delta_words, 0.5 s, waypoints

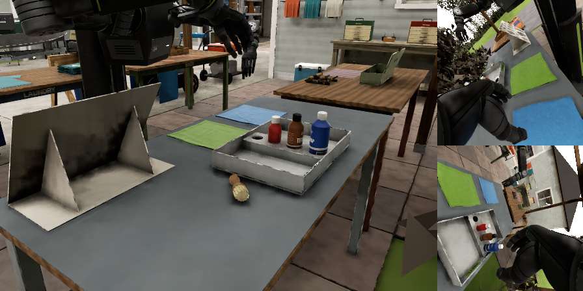R 46 90 838, 46 88 -12, 39 -8 92, 40, tips 12 13 104, 18 66 105, 3 66 105, -11 66 102, -23 68 92. L 122 254 1502, 0 100 0, 22 0 98, 60, tips 13 -3 104, 17 -76 105, 3 -76 105, -11 -76 102, -23 -78 91. Base. Camera 1260, 0 37 93, 100 0 0

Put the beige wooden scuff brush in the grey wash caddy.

R up 1 away 1 tipaway 0 open 1t500500500i500500500m500500500r500500500l500500500 L right 0 close 1t500500500i500500500m500500501r500500500l500500500 B501497462
